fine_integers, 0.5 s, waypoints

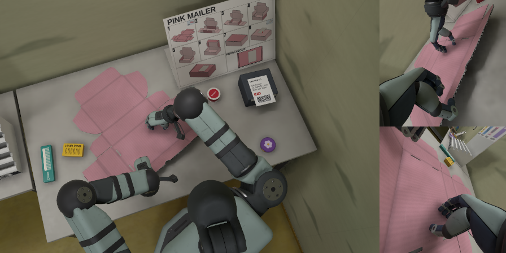R 493 -158 815, 0 -1 -100, 71 71 -1, 33, tips 13 16 104, 18 62 105, 3 62 105, -10 63 102. L 382 -21 847, -5 2 -100, -94 33 6, 8, tips 15 -11 94, 17 -26 70, 5 -36 62, -8 -34 56. Base. Camera 75 55 2143, 24 -22 -95, -66 -75 0
49314,-15818,81515,12018,29002,-144,3341,1277,1622,10420,1773,6208,10527,332,6239,10526,-1041,6264,10229,38195,-2091,84680,18000,-25334,-696,770,1516,-1072,9360,1671,-2595,6950,478,-3608,6248,-841,-3366,5578,0,0,0

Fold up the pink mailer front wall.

48933,-16035,80446,12047,29150,-536,3523,1267,1582,10467,1863,6485,10616,275,6293,10618,-1044,6250,10228,40372,-1988,85804,18033,-25318,-663,552,1476,-1357,9160,1673,-2590,6936,477,-3601,6249,-839,-3368,5603,7,-6,0
